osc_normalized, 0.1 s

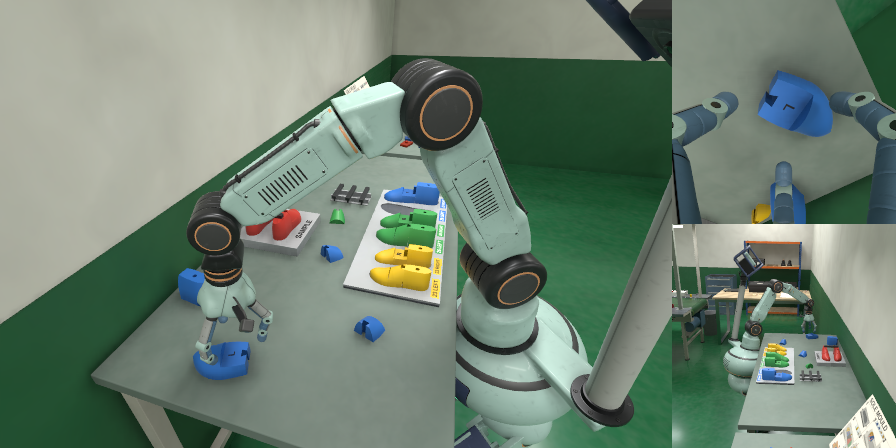R 485 -72 81, 8 -2 -100, 97 -23 8, 89, tips 0 -53 146, 46 26 146, -45 26 146. Base. Camera 425 396 598, -25 -81 -54, -95 30 -1

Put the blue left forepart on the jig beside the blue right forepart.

[0.000, -0.001, -0.003, 0.000, 0.000, 0.000, -0.26, 0.000, 0.000, 0.000, 0.000, 0.000, 0.000, 0.000, 0.000, 0.000, 0.000, 0.000, 0.000]
